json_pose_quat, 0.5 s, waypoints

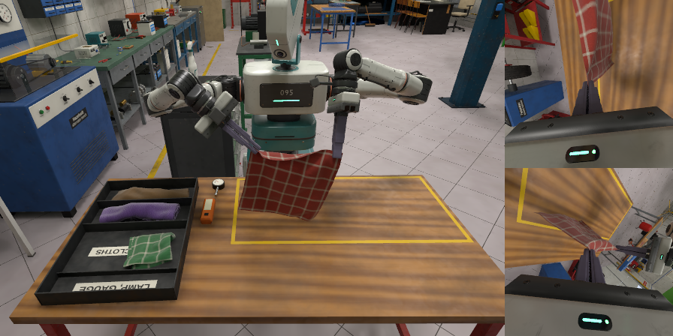R 527 -119 1117, 11 73 -68, -33 67 66, 2. L 523 114 1091, 44 -11 -89, -90 -8 -44, 2. Base. Camera 1299 -106 1535, -85 -2 -53, -1 100 -2
{"right": {"position": [0.527, -0.119, 1.117], "rotation": [0.118, -0.133, 0.907, 0.383], "gripper": 0.002}, "left": {"position": [0.523, 0.114, 1.091], "rotation": [0.117, -0.705, 0.669, -0.204], "gripper": 0.002}, "base": [0.000, 0.000, 0.000]}

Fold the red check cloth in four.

{"right": {"position": [0.534, -0.121, 1.103], "rotation": [0.139, -0.147, 0.901, 0.384], "gripper": 0.000}, "left": {"position": [0.530, 0.117, 1.102], "rotation": [0.155, -0.690, 0.688, -0.164], "gripper": 0.000}}
